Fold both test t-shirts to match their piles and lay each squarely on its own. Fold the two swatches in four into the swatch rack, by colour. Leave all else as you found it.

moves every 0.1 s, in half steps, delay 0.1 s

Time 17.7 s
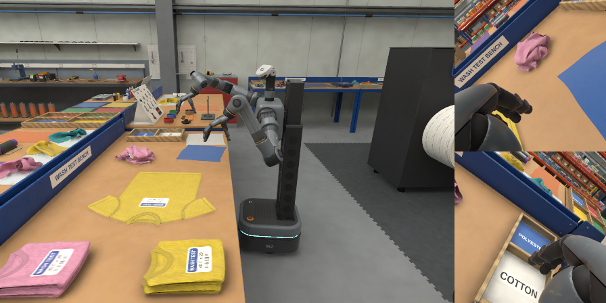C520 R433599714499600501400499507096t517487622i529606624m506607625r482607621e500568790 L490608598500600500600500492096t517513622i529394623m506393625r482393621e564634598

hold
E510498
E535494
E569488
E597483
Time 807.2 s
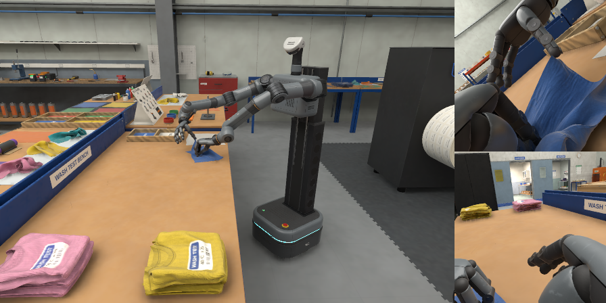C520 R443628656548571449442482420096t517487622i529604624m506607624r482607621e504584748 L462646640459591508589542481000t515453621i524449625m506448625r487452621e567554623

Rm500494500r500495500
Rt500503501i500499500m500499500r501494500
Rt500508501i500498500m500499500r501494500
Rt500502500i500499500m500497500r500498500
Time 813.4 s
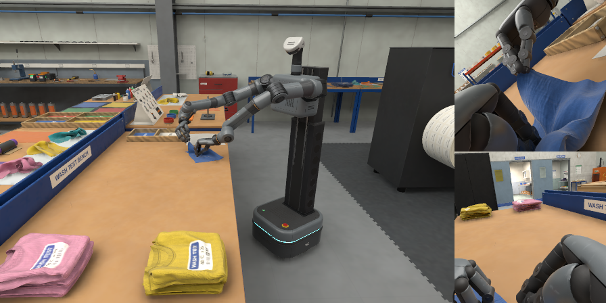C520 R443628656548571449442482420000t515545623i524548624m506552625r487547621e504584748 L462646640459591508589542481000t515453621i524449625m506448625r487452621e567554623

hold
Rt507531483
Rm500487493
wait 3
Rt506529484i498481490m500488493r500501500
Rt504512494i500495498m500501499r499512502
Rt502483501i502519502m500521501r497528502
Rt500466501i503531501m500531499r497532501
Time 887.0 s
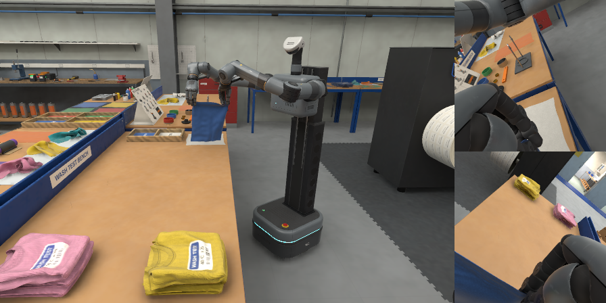C520 R453575665498600496491496401000t515545623i524552625m506552626r487548621e500551763 L503575668511599509528506404000t514453620i524446624m506443624r487449621e580550605

R494514545 L501514546498502499500
R495514544 L504516545
R496512539 L503518542
R497514530 L503518532
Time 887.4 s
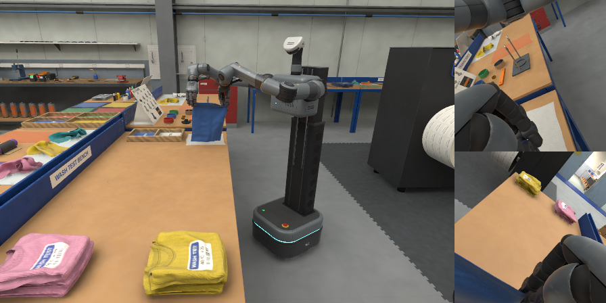C520 R452578674499600496490496401000t515545623i524552625m506552626r487548621e502552771 L502578677511599508527505404000t514453620i524446624m506443624r487449621e577551609

R497516520 L503518520
R497518508 L503518510503500500500e500506497
R497518498503502500500e500498497 L503520500e506504492
R497520490 L506520489503500500500
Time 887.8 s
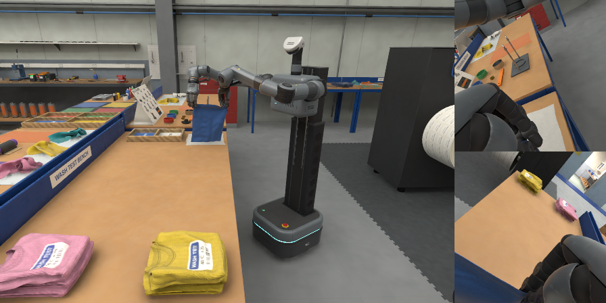C520 R452582679499600496490496401000t515545623i524552625m506552626r487548621e504553775 L502582682511599509527506404000t514453620i524446624m506443624r487449621e576553610

R496520485503500500500 L506522482503500500500
R497522480503500500500 L504524478503500500500
R498522476503500500500 L504524475503500500500
R498524476 L505524474503500500500
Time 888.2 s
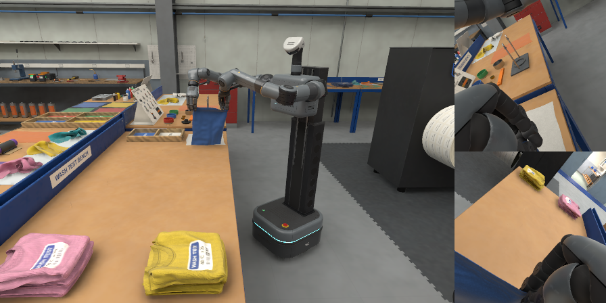C520 R452586676499600498490498400000t515545623i524552625m506552626r487548621e503553772 L502586678510599511527508404000t514453620i524446624m506443624r487449621e577555608

R498526476503500500500 L505524476503500500500
R498528476 L506528475504500498500
R499528472 L506530472503500500500
R498530469500502500500 L505532466504500501500
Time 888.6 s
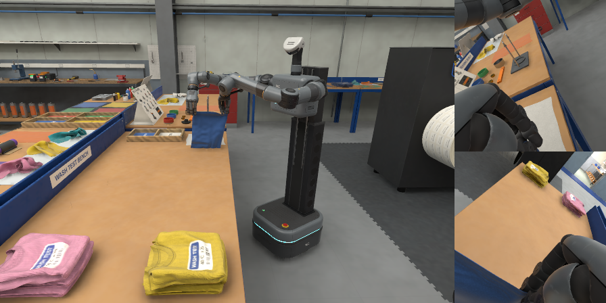C520 R452592671499600500491500400000t515545623i524552625m506552626r487548621e501556768 L502591673510599513527510404000t514453620i524446624m506443624r487449621e580559605

R500532467 L505532464
R498532466503500500500 L505534464504500498500
R499532464 L504536465504500498500
R500532463 L505536464503500500500
